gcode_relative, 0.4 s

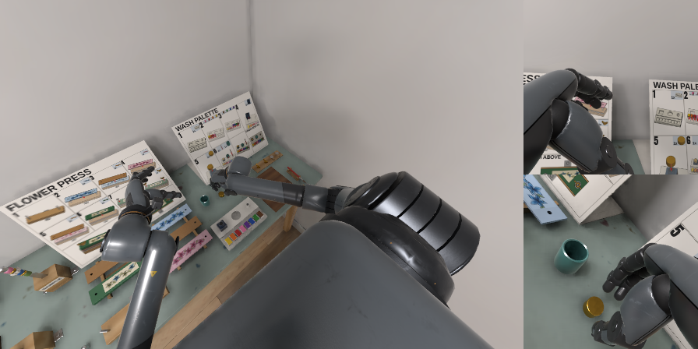R 565 -184 845, 1 0 -100, 91 41 1, 38, tips 17 19 124, 26 74 125, 6 74 124, -13 40 66. L 548 -7 1073, 42 -64 -65, -91 -29 -30, 96, tips 17 13 122, 29 -106 123, 6 -107 125, -18 -107 121. Base. Camera 108 -47 1534, 48 -38 -79, -62 -78 0

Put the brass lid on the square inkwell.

T1 G91 G1 X2.8 Y8.5 Z-17.6 A0.0 B0.0 C0.0 S38.4
